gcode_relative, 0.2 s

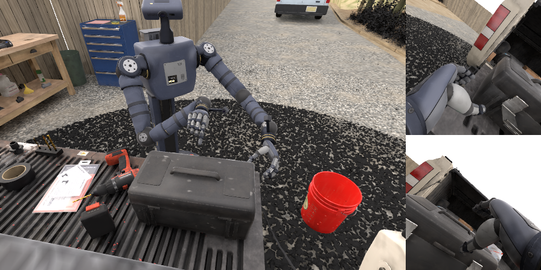R 563 -152 229, 60 -59 -54, 44 -31 84, 89, tips 15 -5 125, 21 99 126, 4 99 125, -13 99 121, -27 98 106. L 722 17 102, 4 -94 -35, -100 -5 0, 69, tips 15 -5 125, 21 -89 126, 4 -89 125, -12 -90 122, -27 -92 108. Camera 1073 -499 702, -65 46 -60, 58 82 0

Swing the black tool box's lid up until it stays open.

T1 G91 G1 X-10.5 Y7.1 Z-31.6 A1.9 B-0.1 C-3.4 S89.0
T2 G91 G1 X5.6 Y-7.9 Z-11.8 A-1.6 B-0.1 C0.4 S69.6
